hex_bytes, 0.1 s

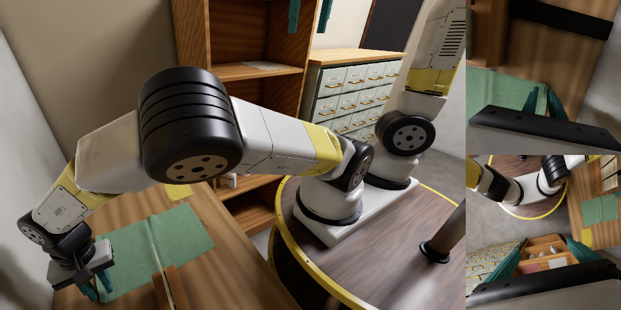R 219 5 712, 0 100 0, -86 0 -51, 110. L -325 568 262, 0 100 0, -86 0 -51, 24. Camera 1363, 1 53 85, 100 -1 0

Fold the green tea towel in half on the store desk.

80080080080080080000080280B86A800800800C75
